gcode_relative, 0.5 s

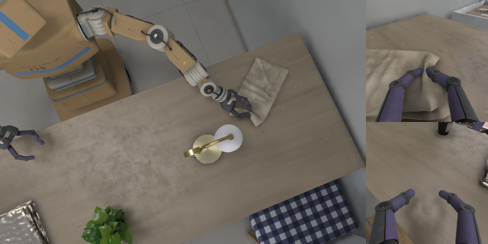R 487 -141 836, 56 44 -70, 62 -79 0, 50, tips 0 -33 146, 0 33 146. L 652 731 777, 62 60 -51, 71 -70 4, 3, tips 0 5 146, 0 -14 147. Camera 772 382 1937, -16 6 -99, 37 93 0

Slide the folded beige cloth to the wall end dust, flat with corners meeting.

T1 G91 G1 X-0.5 Y-0.3 Z0.2 A0.0 B0.0 C0.0 S50.1
T2 G91 G1 X-19.8 Y21.8 Z37.8 A-5.1 B-4.4 C2.7 S0.0
